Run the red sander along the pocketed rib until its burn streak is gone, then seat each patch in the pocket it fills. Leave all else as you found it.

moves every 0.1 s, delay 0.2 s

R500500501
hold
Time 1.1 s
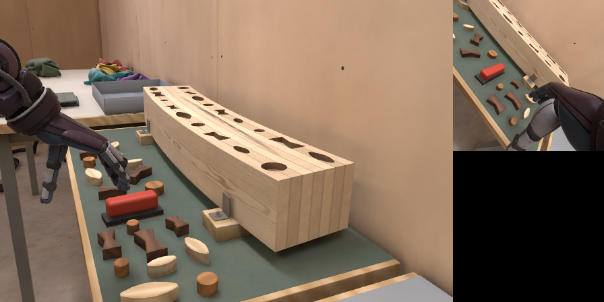C518 R450557381501600500582499557081t513490603i518589604m503589605r489590602l476588586e381543336

Ri501500500r500491501l500498501
Rm501500500r500464495l502480506
Ri502500500m502500500r502446473l505455497
Rr502455456l506448474
Rl504465460
hold
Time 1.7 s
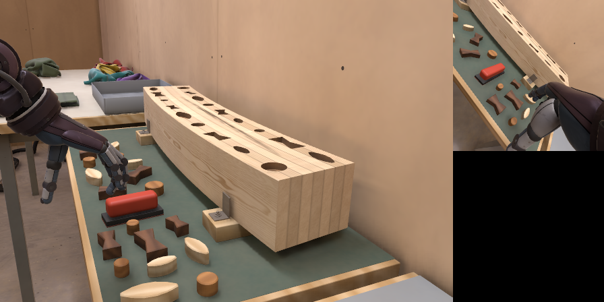C518 R450557381501600500582499557081t513490603i519589604m505589605r490544589l479556590e381543336

Rl500499486
Rr500500498l501500498
R499498501r500500498l501500498
R499494501e500495500
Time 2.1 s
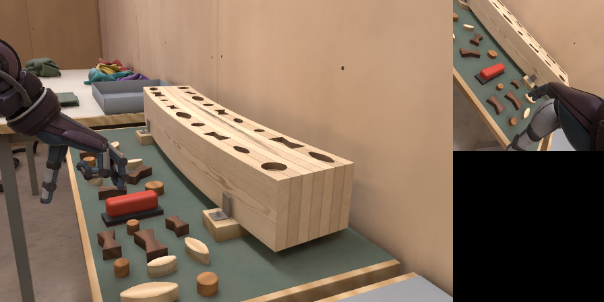C518 R450557381501600500582499557081t513489603i520589604m505589605r491533559l482532552e381543336

R500489501r500500498l500500499e500489500
R500485501l500500499e500484500
R500481501e500481500
R500476501r500500499e501479500
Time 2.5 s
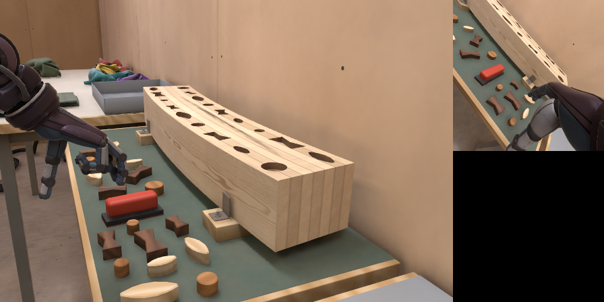C518 R450553381501600500582499557081t513489603i520589604m505589605r491533557l482532551e381539336

R500473501l500501500e502478500
R500476501r500501499e501479500
R500478502e500479500
R499479502e499479500
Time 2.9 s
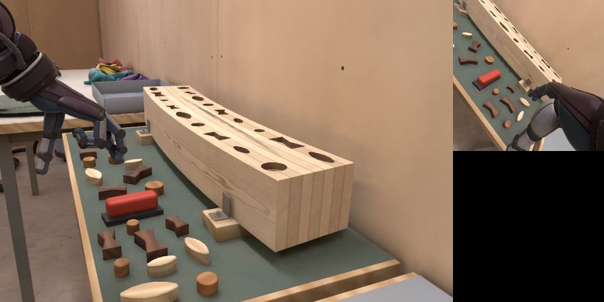C518 R450544381501600500582499557081t513489603i520589604m505589605r491533556l482533550e382530336

R499479501e499479500
R500478501e500479500
R500479501e500479500
R500478501e500479500
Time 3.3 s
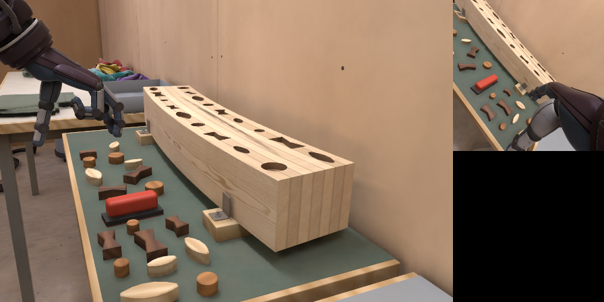C518 R450535381501600500582499557081t513489603i520589604m505589605r491534556l482533550e382521337

R500479501e499479500
R500478501e499478500
R499477501e499477500
R499477501e499477500
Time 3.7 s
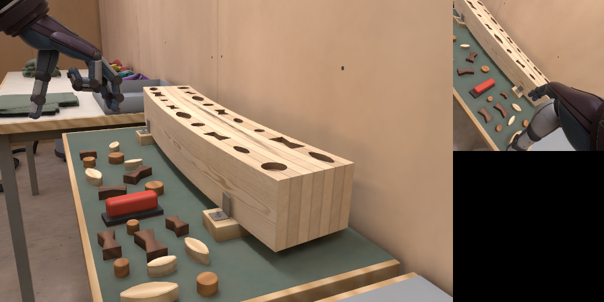C518 R451526381501600500582499557081t513489603i520589604m505589605r491534556l482533550e382512337

R500477501e500477500
R500477501e500477500
R500477502e500478500
R499477502e500478500
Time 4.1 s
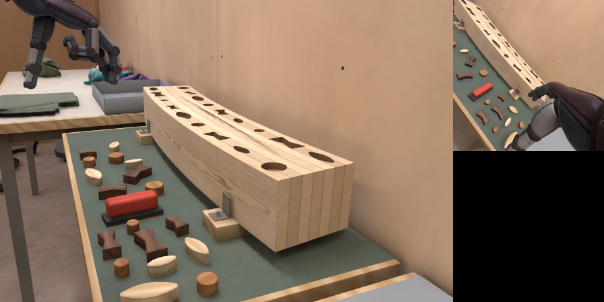C518 R450517381501600500582499557081t513489603i520589604m505589605r491534556l482533550e382502336

R500478501e500479500
R500478501e500478500
R500479501e500478500
R499479501e499479500
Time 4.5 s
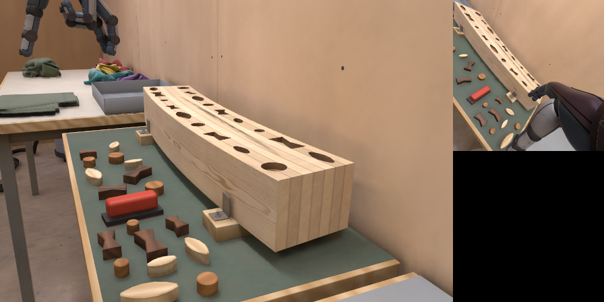C518 R450507381501600500582499557081t513489603i520589604m505589605r491534556l482533550e382493337

R499482501e498480500
R500487502e498483500
R500493502e499490500
hold
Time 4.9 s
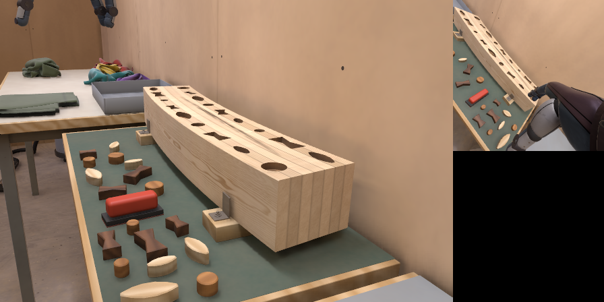C518 R450499381501600500582499557081t513489603i520589604m505589605r491534556l482533550e381485336

hold
hold
B506497505
B517492514
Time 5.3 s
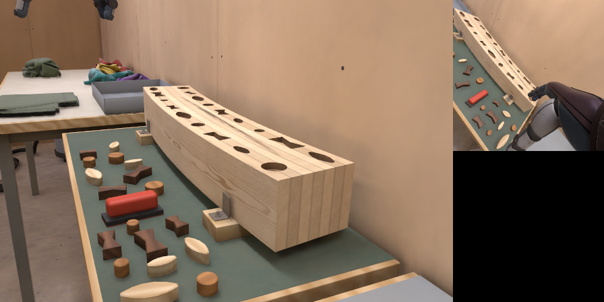C518 R450499381501600500582499557081t513489603i520589604m505589605r491534556l482533550e381484336

B531486525
B543482534
B551479539
B554477541
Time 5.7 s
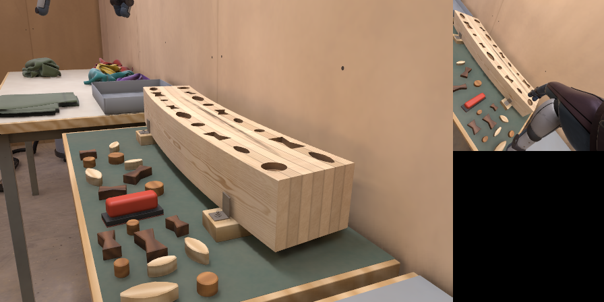C518 R461498389501600500579499561081t513489603i520589604m505589605r491534556l482533550e400484343

B552478540
B544481535
B533486527
B520492516
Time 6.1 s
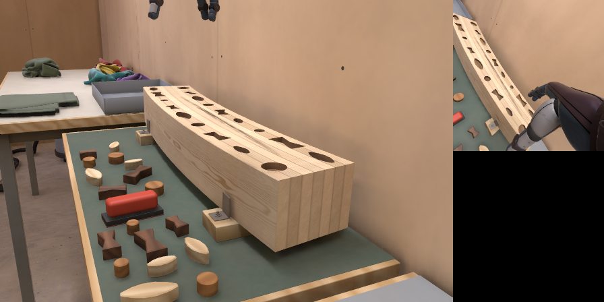C518 R490499412500600500572500570081t513489603i520589604m505589605r491534556l482533550e431484358

hold
hold
hold
hold
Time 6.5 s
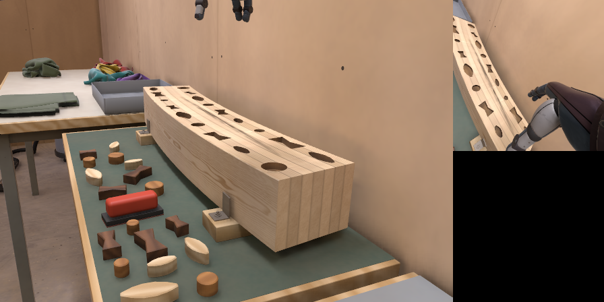C518 R497499421501600500569500573081t513489603i520589604m505589605r491534556l482533550e438484362

hold
hold
hold
hold
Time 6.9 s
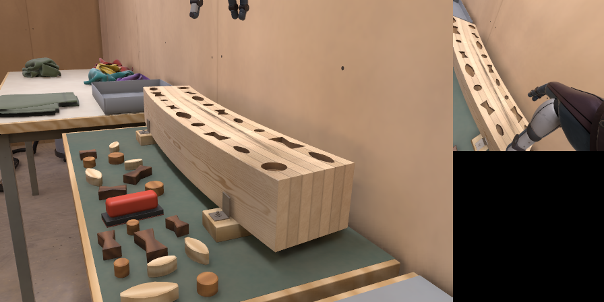C518 R497499420501600500569499572081t513489603i520589604m505589605r491534556l482533550e438484362

R493510502500499500500t500504501i500495501m500495500e493500496
R488522503500497500500t500512501i500485501m500488500e486500492
R483530504500491500500t500511501m500488500e482506493
R480531504500485500500t500513500i500489500m500488500e482509495
